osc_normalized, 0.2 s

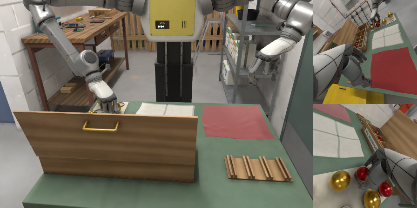R 513 -229 39, 0 0 -100, 70 72 0, 40, tips 12 12 134, 16 89 135, 7 47 81, -11 43 72. L 503 346 201, 0 0 -100, -46 89 -1, 68, tips 12 -9 134, 26 -93 136, 7 -93 135, -11 -44 71. Base. Camera 1345 72 539, -88 -12 -47, -11 99 -3

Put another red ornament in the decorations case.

[0.000, 0.000, 0.000, 0.000, 0.000, 0.000, 0.34, -0.002, 0.020, 0.000, 0.000, -0.035, 0.000, 0.000, 0.000, 0.000, 0.000, 0.000, 0.000, 0.000, 0.000, 0.000, 0.000, 0.000, 0.000, -0.32, 0.000, 0.000, 0.000, 0.000, 0.000, 0.000, 0.000, 0.000, 0.000, 0.000, 0.000, 0.000, 0.000, 0.000, 0.000]
